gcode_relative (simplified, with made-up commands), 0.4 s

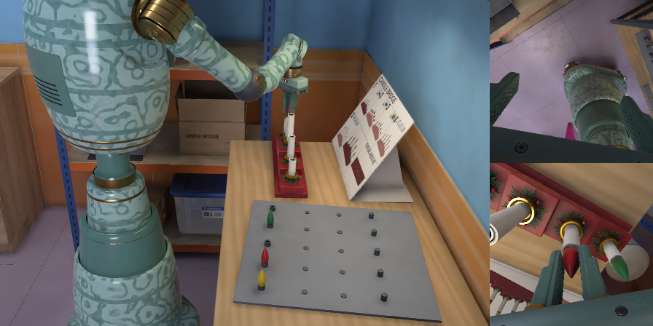R 544 -228 177, -1 0 -100, 11 99 0, 18. L 397 262 271, 1 0 -100, 0 -100 0, 110. Base. Camera -768 -1257 849, 65 60 -47, 69 -72 1

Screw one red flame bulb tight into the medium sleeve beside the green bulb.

T1 G91 G1 X-0.1 Y-0.3 Z-0.2 A0.1 B-0.2 C-48.3 S11.9
